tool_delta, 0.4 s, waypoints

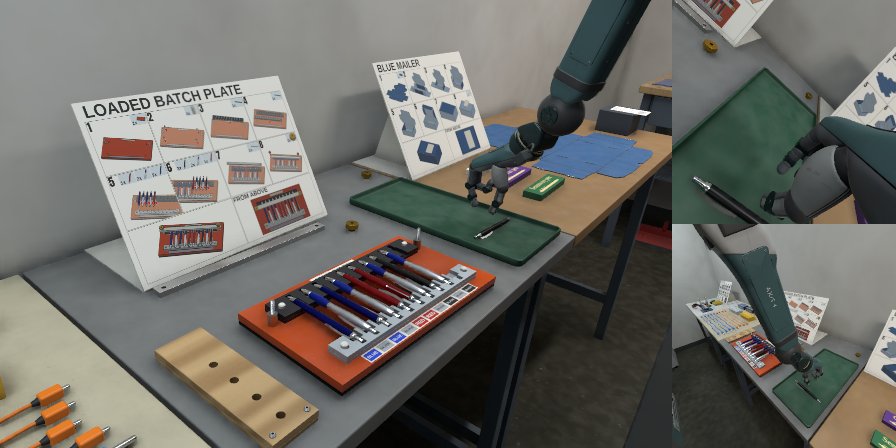R 317 409 998, 3 100 3, -65 0 76, 15, tips 15 26 125, 15 68 126, 7 44 74. Base. Camera 460, 2 42 91, 100 -5 0

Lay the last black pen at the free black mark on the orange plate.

R498465525500500500501t499500500i500500500m500500500 B500500500
